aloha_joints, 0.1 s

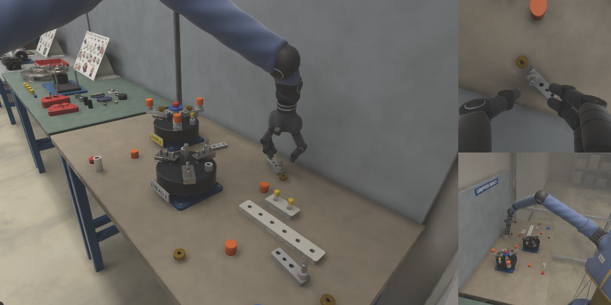R joints 123 25 128 75 44 31 85, 749 -873 69, 18 -3 -98, 19 98 0, 51, tips 0 -37 177, 15 36 178, -15 36 178. Torso joints 573. Base. Camera -135 -968 540, 83 27 -48, 34 -94 5
[2.151, 0.434, 2.242, 1.304, 0.773, 0.541, 1.477, 0.33, 0.000, -0.037, 0.177, 0.015, 0.036, 0.178, -0.015, 0.036, 0.178, 0.573, 0.000, 0.000, 0.000]

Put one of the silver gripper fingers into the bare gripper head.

[2.082, 0.446, 2.213, 1.182, 0.923, 0.640, 1.230, 0.34, 0.000, -0.038, 0.177, 0.015, 0.036, 0.178, -0.015, 0.036, 0.178, 0.573, 0.000, 0.000, 0.000]
